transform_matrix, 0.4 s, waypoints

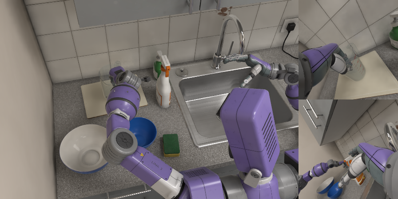R 492 -74 296, -17 96 -24, 89 25 38, 96, tips 15 -12 123, 21 106 124, 4 106 125, -13 107 122. L 697 353 131, 27 7 -96, -93 -23 -28, 0, tips 17 -38 124, 21 -51 126, 5 -49 123, -12 -49 122. Camera -269 437 1131, 64 -14 -76, -23 -97 0
right matrix: -0.428 0.888 -0.168 0.492 0.147 0.252 0.956 -0.074 0.892 0.385 -0.238 0.296; gripper: 0.096; thumb: 0.015 -0.012 0.123; index: 0.021 0.106 0.124; middle: 0.004 0.106 0.125; ring: -0.013 0.107 0.122
left matrix: 0.241 -0.931 0.273 0.697 -0.970 -0.231 0.071 0.353 -0.003 -0.282 -0.959 0.131; gripper: 0.000; thumb: 0.017 -0.038 0.124; index: 0.021 -0.051 0.126; middle: 0.005 -0.049 0.123; ring: -0.012 -0.049 0.122

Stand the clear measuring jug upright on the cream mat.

right matrix: -0.428 0.888 -0.169 0.492 0.146 0.253 0.956 -0.074 0.892 0.385 -0.238 0.296
left matrix: 0.241 -0.930 0.277 0.697 -0.971 -0.230 0.071 0.351 -0.003 -0.286 -0.958 0.126; thumb: 0.016 -0.072 0.105; index: 0.018 -0.028 0.114; middle: 0.005 -0.045 0.121; ring: -0.012 -0.042 0.119
